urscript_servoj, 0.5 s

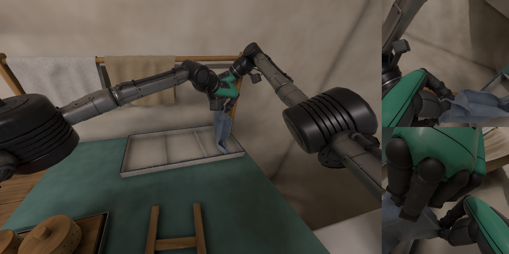R joints 99 12 -37 20 75 -87 -89, 709 -176 190, 33 0 -94, 3 100 1, 0, tips 14 38 125, 24 48 125, 6 49 125, -10 42 58, -22 41 53. L joints 103 5 -84 66 86 -42 -24, 611 -188 200, 47 -15 -87, -13 96 -24, 0, tips 14 -40 125, 25 -49 125, 6 -53 126, -10 -43 56, -22 -42 51. Torso joints 242. Base. Head -6 26. Camera 150 -9 424, 83 -9 -55, -10 -100 1
servoj([1.7266, 0.2093, -0.6432, 0.3526, 1.3172, -1.5232, -1.5593]) # right
rq_move(255) # right
set_thumb([0.014, 0.038, 0.125]) # right
set_index([0.024, 0.048, 0.125]) # right
set_middle([0.006, 0.049, 0.125]) # right
set_ring([-0.010, 0.042, 0.058]) # right
set_little([-0.022, 0.041, 0.053]) # right
servoj([1.7973, 0.0848, -1.4600, 1.1528, 1.5081, -0.7374, -0.4265]) # left
rq_move(255) # left
set_thumb([0.014, -0.040, 0.125]) # left
set_index([0.025, -0.049, 0.125]) # left
set_middle([0.006, -0.053, 0.126]) # left
set_ring([-0.010, -0.043, 0.056]) # left
set_little([-0.022, -0.042, 0.051]) # left
set_torso([0.242])
set_base([0.000, 0.000, 0.0000])
set_head([-0.0983, 0.4495])

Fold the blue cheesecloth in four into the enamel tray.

servoj([1.7138, 0.2474, -0.6361, 0.4124, 1.3215, -1.5684, -1.5516]) # right
set_thumb([0.016, 0.055, 0.119]) # right
set_index([0.021, 0.040, 0.122]) # right
set_middle([0.006, 0.043, 0.122]) # right
set_ring([-0.010, 0.043, 0.056]) # right
set_little([-0.022, 0.041, 0.052]) # right
servoj([1.8206, 0.0223, -1.4582, 1.1104, 1.4966, -0.7411, -0.3943]) # left
rq_move(254) # left
set_thumb([0.017, -0.058, 0.118]) # left
set_index([0.022, -0.041, 0.122]) # left
set_middle([0.006, -0.045, 0.121]) # left
set_little([-0.021, -0.041, 0.051]) # left
set_torso([0.241])
